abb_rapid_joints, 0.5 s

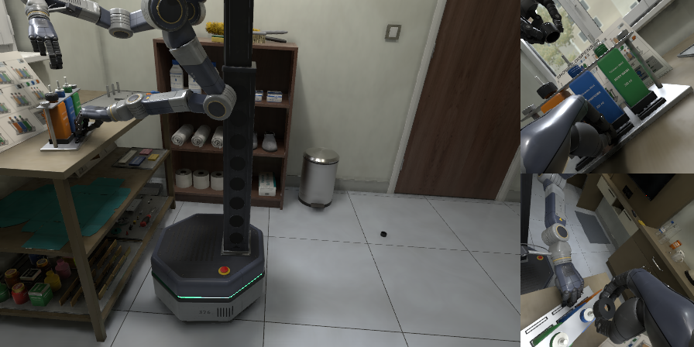R joints 7 80 -63 54 102 -97 -73, 499 33 1018, 0 0 -100, -54 84 0, 29, tips 16 26 124, 24 69 125, 6 70 125, -10 43 56, -22 42 51. L joints 29 -28 -44 98 -87 -15 71, 438 51 790, 57 -2 -82, -82 2 -58, 0, tips 11 -48 121, 21 -47 125, 4 -53 127, -12 -47 121, -28 -49 110. Torso joints 578. Base. Camera -144 1173 1199, -5 -89 -45, -100 3 5
T_ROB_R: MoveAbsJ [6.5,80.0,-62.8,54.5,102.0,-96.7,-73.4], vmax, fine, tool0;
T_ROB_R: g_MoveTo 28.9;
T_ROB_R: Set_thumb [15.5,25.8,123.8];
T_ROB_R: Set_index [23.8,69.3,125.1];
T_ROB_R: Set_middle [6.5,70.2,125.2];
T_ROB_R: Set_ring [-9.9,43.2,55.7];
T_ROB_R: Set_little [-21.8,41.6,51.1];
T_ROB_L: MoveAbsJ [28.7,-28.1,-43.9,97.8,-86.9,-14.8,71.5], vmax, fine, tool0;
T_ROB_L: g_MoveTo 0.0;
T_ROB_L: Set_thumb [11.5,-48.4,121.5];
T_ROB_L: Set_index [21.0,-47.5,124.7];
T_ROB_L: Set_middle [3.7,-53.1,127.1];
T_ROB_L: Set_ring [-12.3,-46.7,120.7];
T_ROB_L: Set_little [-28.0,-49.3,109.5];
Set_torso [578.5];
Set_base [0.0,0.0,0.0];

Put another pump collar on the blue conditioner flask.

T_ROB_R: MoveAbsJ [4.1,78.8,-63.3,51.3,100.9,-96.0,-76.7], vmax, fine, tool0;
T_ROB_R: g_MoveTo 13.1;
T_ROB_R: Set_thumb [16.5,43.3,119.5];
T_ROB_R: Set_index [22.6,60.4,123.1];
T_ROB_R: Set_middle [5.5,60.6,122.2];
T_ROB_R: Set_ring [-10.0,42.6,55.8];
T_ROB_R: Set_little [-21.1,40.9,51.2];
T_ROB_L: MoveAbsJ [28.7,-28.0,-43.8,97.4,-86.8,-14.8,71.5], vmax, fine, tool0;
T_ROB_L: Set_thumb [15.5,-47.1,122.3];
T_ROB_L: Set_index [20.9,-43.4,123.7];
T_ROB_L: Set_middle [4.0,-46.9,124.2];
T_ROB_L: Set_ring [-12.3,-46.8,120.7];
T_ROB_L: Set_little [-28.0,-49.2,109.5];
